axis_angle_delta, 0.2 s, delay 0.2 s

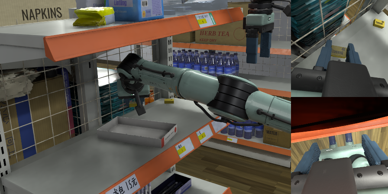R 294 -41 199, 0 0 -100, 0 -100 0, 94. L 636 134 57, 50 -58 -64, -76 -65 1, 34. Camera -71 955 395, 60 -75 -29, -79 -61 -5

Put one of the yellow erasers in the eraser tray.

left position: -3.6 6.6 0.1; gripper: 0.0
